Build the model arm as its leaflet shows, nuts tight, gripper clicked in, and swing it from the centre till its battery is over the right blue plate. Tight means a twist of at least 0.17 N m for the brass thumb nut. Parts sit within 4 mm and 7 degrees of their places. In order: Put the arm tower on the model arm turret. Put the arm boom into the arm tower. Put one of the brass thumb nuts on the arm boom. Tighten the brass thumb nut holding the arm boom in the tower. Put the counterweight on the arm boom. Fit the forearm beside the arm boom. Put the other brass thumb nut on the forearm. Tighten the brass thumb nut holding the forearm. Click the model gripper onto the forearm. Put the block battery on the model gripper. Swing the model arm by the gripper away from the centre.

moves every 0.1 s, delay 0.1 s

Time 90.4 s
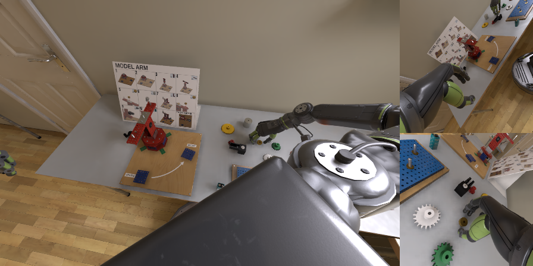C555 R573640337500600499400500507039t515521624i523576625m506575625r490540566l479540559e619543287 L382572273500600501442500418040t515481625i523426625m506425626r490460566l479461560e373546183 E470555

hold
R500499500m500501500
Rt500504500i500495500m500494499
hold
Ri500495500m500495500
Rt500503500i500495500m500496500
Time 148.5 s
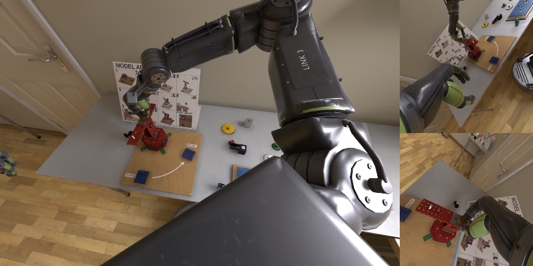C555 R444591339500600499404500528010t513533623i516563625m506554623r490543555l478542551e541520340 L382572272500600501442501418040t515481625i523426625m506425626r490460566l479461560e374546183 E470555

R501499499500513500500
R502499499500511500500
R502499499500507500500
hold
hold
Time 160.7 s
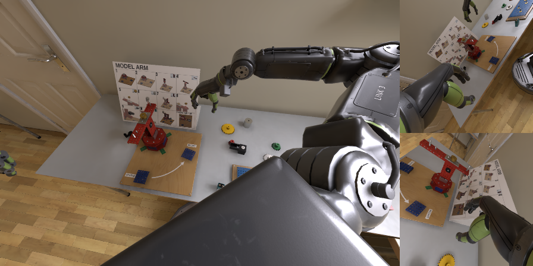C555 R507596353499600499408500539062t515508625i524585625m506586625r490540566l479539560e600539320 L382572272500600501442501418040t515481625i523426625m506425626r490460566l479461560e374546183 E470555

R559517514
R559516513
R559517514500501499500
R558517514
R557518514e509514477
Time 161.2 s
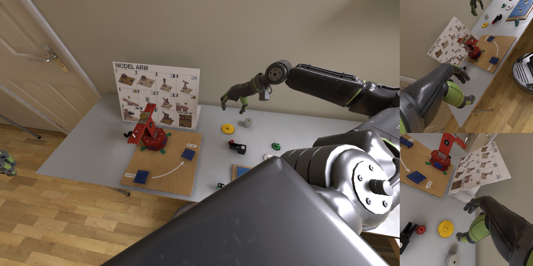C555 R539607361500600500409500541062t515508625i524585625m506586625r490540566l479539560e614551300 L382572273500600501442501418040t515481625i523426625m506425626r490460566l479461560e374546183 E470555

R553520512500500500500
R540526509
R525530506
R512526503e499494505
R504520501501501499500e499492505
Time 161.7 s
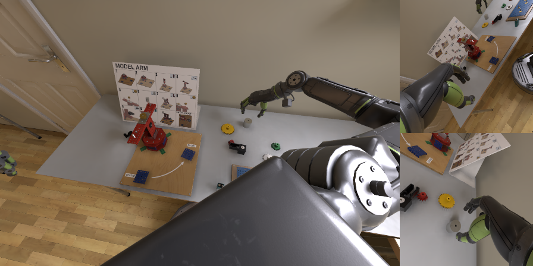C555 R563620366499600499409500541062t515508625i524585625m506586625r490540566l479539560e617556294 L382572273500600501442500418040t515481625i523426625m506425626r490460566l479461560e373546183 E470555

R500511500e499495504
hold
hold
hold
R500499499
hold
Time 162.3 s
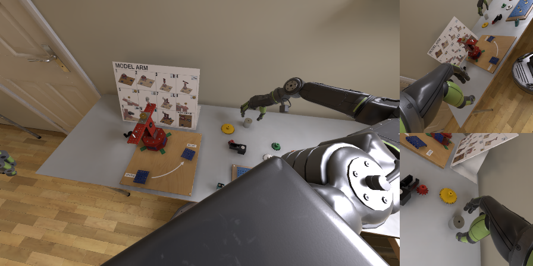C555 R564625367500600500409500542062t515508625i524585625m506586625r490540566l479539560e616553295 L382572273500600501442500418040t515481625i523426625m506425626r490460566l479461560e373546183 E470555

R498499499
hold
hold
hold
R498511500499499500500
R497523500e494492516
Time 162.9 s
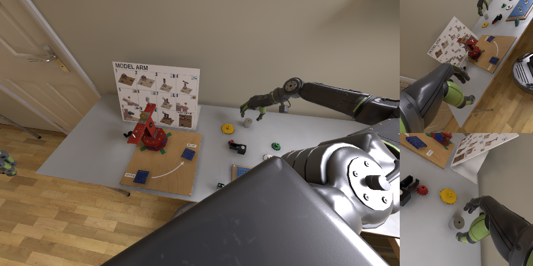C555 R564625367500600500409500542062t515508625i524585625m506586625r490540566l479539560e616553295 L382572273500600501442500418040t515481625i523426625m506425626r490460566l479461560e374546183 E470555

R498524500e494491515
R499519499e496493511
R500510499e497498506
hold
hold
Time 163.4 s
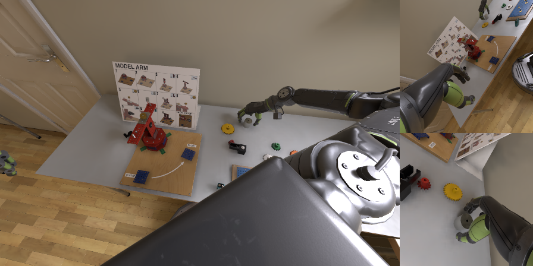C555 R563636366500600499409501541062t515508625i524585625m506586625r490540566l479539560e614550301 L382572272500600501442500418040t515481625i523426625m506425626r490460566l479461560e374546183 E470555

hold
Rt500504500i500495500m500495500
hold
Rt500504500i500495500m500495500
Rt500504500i500495500m500495500
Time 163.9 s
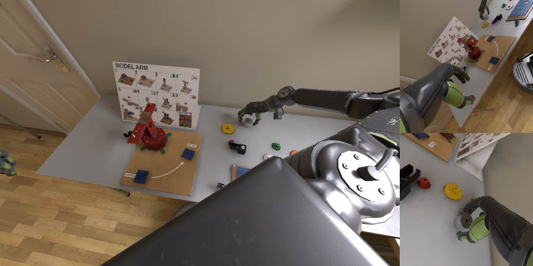C555 R563636367500600499409501541054t515511625i524581625m506581625r490540566l479539560e614550301 L382572273500600501442500418040t515481625i523426625m506425626r490460566l479461560e373546183 E470555

Rt500504500i500495500m500495500
Rt500504500i500495500m500495500
Rt500504500i500495500m500495500
Rt500504500i500495500m500495500
Rt500505500i500495500m500495500
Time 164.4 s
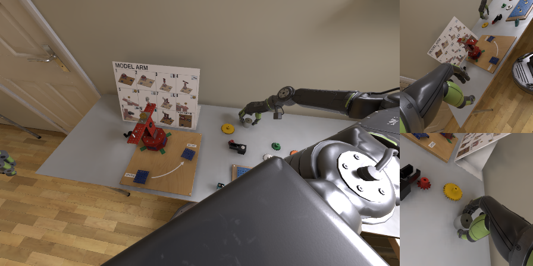C555 R563636367500600499409501541041t515517625i524573625m506574625r490540566l479539560e614550301 L382572273500600501442500418040t515481625i523426625m506425626r490460566l479461560e373546183 E470555

Rt500505500i500495500m500496500
Rt500505500i500495500m500496500
Rt500500499i500499500m500496501
Rm500498500
Rt500513497i499494498m500496498r500500499l500500499
Rt501524495i498489497m500492496r500500497l500500497
Ri498489497l501500497
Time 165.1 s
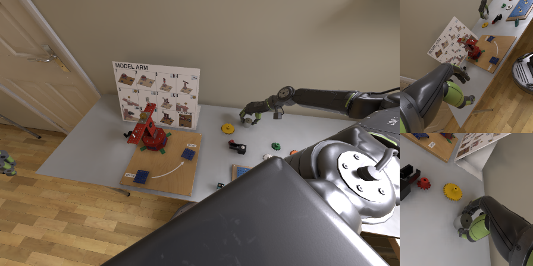C555 R563636367500600499409501541033t515520624i524568625m506568625r490540566l479539559e614550301 L382572273500600501442500418040t515481625i523426625m506425626r490460566l479461560e374546183 E470555

Rm500492497r500500497
Rm500491497r500500497l501501497
hold
Ri499489497r500500497l500500498
Rt502522494m500490496r500501497l500500498
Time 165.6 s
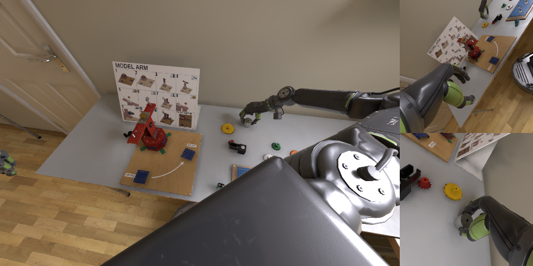C555 R563636367500600499409501541031t515522624i524568625m506568625r490540561l479540555e614550301 L382572273500600501442500418040t515481625i523426625m506425626r490460566l479461560e373546183 E470555

hold
hold
R498484499i498488497r500501498l500501498
R494469499
R480459497t502525493i497487497m499489496
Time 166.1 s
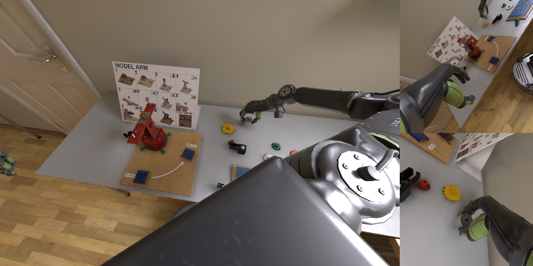C555 R563632366500600499409501541030t515522624i525568625m506568625r490541557l479540552e614550300 L382572272500600501442500418040t515481625i523426625m506425626r490460566l479461560e373546183 E470555

R464455495t502528492i497486496m499487495r499501499l500501499
R452459494t503529491i498485496
R445466494r499502499
R443471494
R442471494
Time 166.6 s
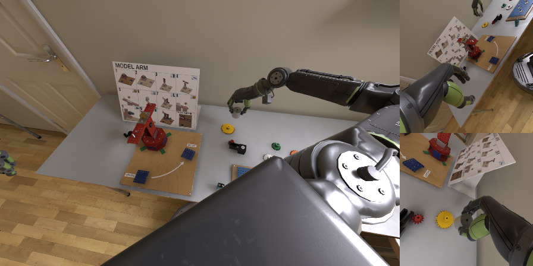C555 R540612364501600499409501541030t515523624i525567626m506568625r490543556l478542551e613548302 L382572273500600501442500418040t515481625i523426625m506425626r490460566l479461560e373546183 E470555

R443470494
R444470493
R443470493
R444471493e466485534
R443470493e462482533
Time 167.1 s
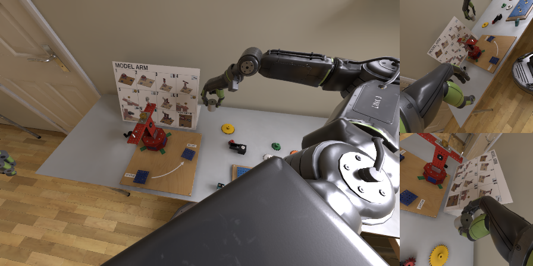C555 R509597362501600499409501541030t515523624i525567626m506568625r490543556l478542551e601544319 L382572272500600501442500418040t515481625i523426625m506425626r490460566l479461560e374546183 E470555

R444470493e459479530
R444470493e456480527
R444470493e452480524
R444471493e450480520
R444471494e447480516
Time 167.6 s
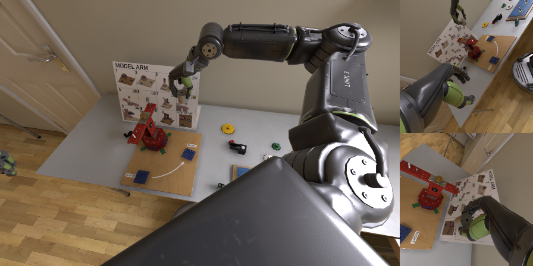C555 R478582358501600499409501541030t515523624i525567626m506568625r490543556l478542551e578533335 L382572272500600501442500418040t515481625i523426625m506425626r490460566l479461560e374546183 E470555

R445471494e446481511
R448474494e449482506
R456487494
R467502495
R483513498
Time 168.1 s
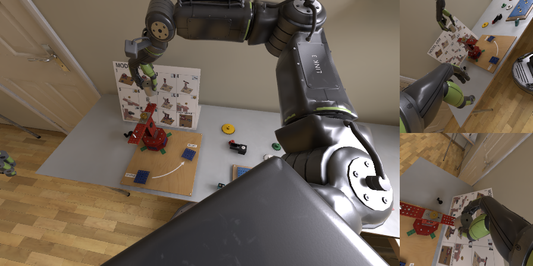C555 R450572356501600499409501541030t515523624i525567626m506568625r490543556l478542551e550524341 L382572272500600501442501418040t515481625i523426625m506425626r490460566l479461560e375546183 E470555

R496515500
R502509500
R503502499
hold
hold
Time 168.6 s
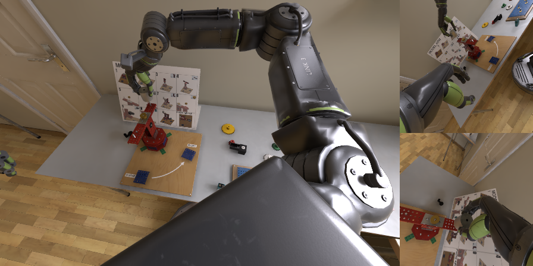C555 R447578355501600499409501541030t515523624i525567626m506568625r490543556l478542551e545527341 L382572272500600501442501418040t515481625i523426625m506425626r490460566l479461560e374545183 E470555

hold
hold
R503497500
R503497501
R503497500i497485495
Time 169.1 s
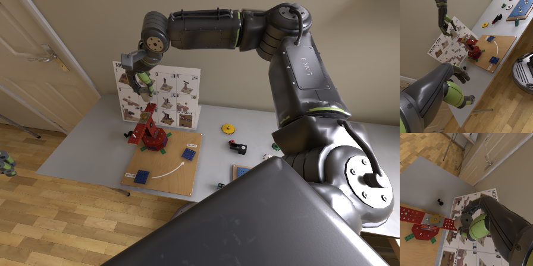C555 R447578355501600499409501541030t515523624i525567626m506568625r490543556l478542551e546527342 L382572272500600501442501418040t515481625i523426625m506425626r490460566l479461560e374546183 E470555

hold
hold
hold
R501502500498501501500
R501506500497501501500
R501509500498500501500
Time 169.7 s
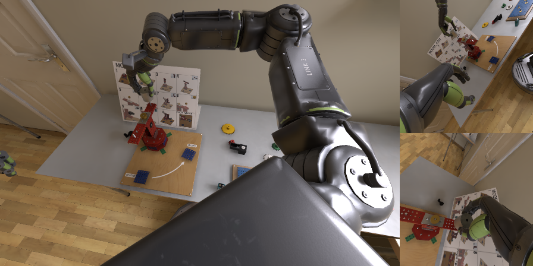C555 R447579356500600498409501542030t515523624i525567625m506568625r490543556l478542551e546527342 L382572272500600501442501418040t515481625i523426625m506425626r490460566l479461560e374546183 E470555

R501509500
R502510499
R502511499
R502511499
R502509500e500501500
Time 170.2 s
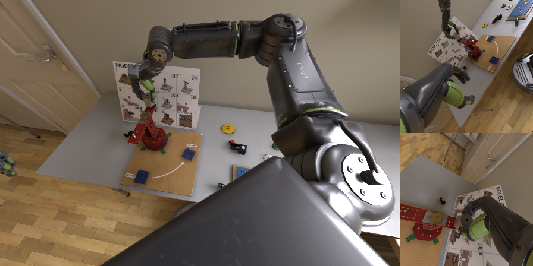C555 R447586356499600497409501541030t515523624i525567625m506568625r490543556l478542551e546531343 L382572272500600501442501418040t515481625i523426625m506425626r490460566l479461560e374546183 E470555

R502505499
R501499499
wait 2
R501500499t501514497i498492498m500493498
Rt501500500i500499500m500499500
Rt500498500i500502500m500502500
Rt500497500i500504500m500504500
